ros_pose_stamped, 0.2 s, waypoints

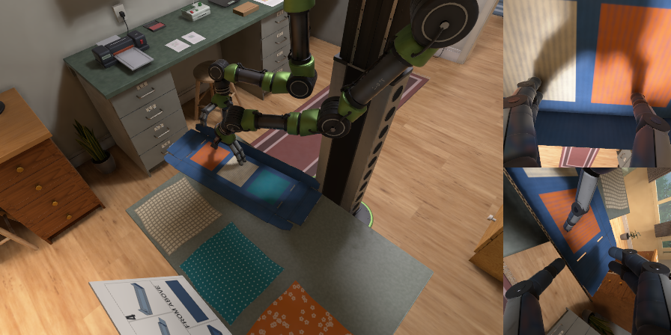R 340 -421 74, 75 16 -64, 66 -21 72, 63, tips 0 -41 146, 12 39 147, -12 39 147. L 362 -284 16, 0 1 -100, 18 -98 -1, 126, tips 0 75 145, 12 -74 147, -12 -74 147. Base. Camera 823 463 950, -39 -51 -77, -74 67 -7
right_pose: {position: {x: 0.3396, y: -0.4208, z: 0.0735}, orientation: {x: 0.683, y: 0.594, z: 0.373, w: 0.205}}
right_gripper: {position: 0.0632}
right_thumb: {thumb_x: 0.0000, thumb_y: -0.0412, thumb_z: 0.1455}
right_index: {index_x: 0.0115, index_y: 0.0391, index_z: 0.1466}
right_middle: {middle_x: -0.0115, middle_y: 0.0391, middle_z: 0.1466}
left_pose: {position: {x: 0.3621, y: -0.2839, z: 0.0156}, orientation: {x: -0.996, y: -0.093, z: -0.002, w: 0.005}}
left_gripper: {position: 0.1261}
left_thumb: {thumb_x: 0.0000, thumb_y: 0.0752, thumb_z: 0.1453}
left_index: {index_x: 0.0115, index_y: -0.0742, index_z: 0.1466}
left_middle: {middle_x: -0.0115, middle_y: -0.0741, middle_z: 0.1465}
base: {forward: 0.0000, left: 0.0000, turn_left: 0.000}

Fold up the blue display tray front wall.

right_pose: {position: {x: 0.3400, y: -0.4225, z: 0.0703}, orientation: {x: 0.683, y: 0.594, z: 0.373, w: 0.204}}
right_gripper: {position: 0.0480}
right_thumb: {thumb_x: 0.0000, thumb_y: -0.0353, thumb_z: 0.1455}
right_index: {index_x: 0.0115, index_y: 0.0387, index_z: 0.1466}
right_middle: {middle_x: -0.0115, middle_y: 0.0387, middle_z: 0.1466}
left_pose: {position: {x: 0.3571, y: -0.2772, z: -0.0046}, orientation: {x: -0.996, y: -0.089, z: 0.005, w: 0.030}}
left_gripper: {position: 0.1172}
left_thumb: {thumb_x: 0.0000, thumb_y: 0.0664, thumb_z: 0.1488}
left_index: {index_x: 0.0115, index_y: -0.0683, index_z: 0.1489}
left_middle: {middle_x: -0.0115, middle_y: -0.0700, middle_z: 0.1484}
base: {forward: 0.0001, left: -0.0001, turn_left: 0.000}
